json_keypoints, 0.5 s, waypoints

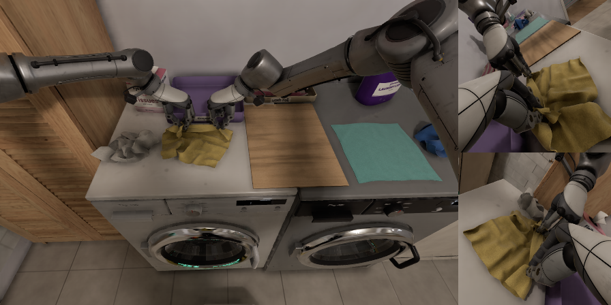R 688 30 46, 1 5 -100, 7 100 5, 0, tips 17 43 134, 18 58 135, 7 48 68, -11 46 60. L 690 159 47, 0 0 -100, -12 99 0, 0, tips 18 -47 132, 25 -60 136, 6 -59 135, -11 -55 132. Base. Head 0 49. Camera 136 1 546, 65 0 -76, 0 -100 0
{"right": {"points": [687.5, 23.5, 166.3, 687.5, 19.9, 45.9, 689.0, 39.8, 47.0], "thumb": [17.3, 43.0, 133.8], "index": [17.7, 57.8, 135.1], "middle": [7.0, 48.3, 67.8], "ring": [-10.9, 46.2, 60.0]}, "left": {"points": [689.9, 158.7, 167.2, 688.4, 168.7, 47.2, 690.8, 148.8, 47.2], "thumb": [18.1, -47.1, 132.5], "index": [25.4, -60.1, 135.7], "middle": [6.4, -58.8, 134.8], "ring": [-11.0, -54.6, 131.6]}, "base": [0.0, 0.0, 0.000], "head": [0.000, 0.851]}

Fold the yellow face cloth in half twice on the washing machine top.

{"right": {"points": [687.9, 19.1, 159.4, 688.0, 15.5, 39.0, 689.4, 35.4, 40.1], "thumb": [17.3, 39.9, 134.7], "index": [17.7, 61.2, 136.1], "middle": [7.1, 47.2, 78.8], "ring": [-10.9, 42.8, 70.5]}, "left": {"points": [688.2, 162.1, 159.1, 686.7, 175.2, 39.2, 689.6, 149.7, 39.1], "thumb": [17.1, -40.0, 134.5], "index": [24.4, -60.5, 135.6], "middle": [6.6, -61.2, 134.9], "ring": [-11.0, -62.7, 131.6]}, "base": [0.5, 0.1, -0.001], "head": [0.006, 0.858]}
